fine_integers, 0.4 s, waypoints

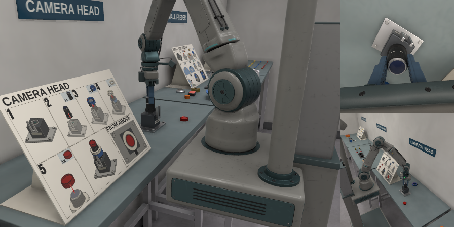R 430 -239 117, 0 0 -100, -57 82 0, 35. Base. Camera -62 771 409, 36 -89 -30, -93 -37 1
42976,-23929,11729,9458,-29922,-18,3474,0,0,0

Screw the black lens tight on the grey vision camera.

43060,-23917,11719,-3679,-31267,-34,0,4,-1,1
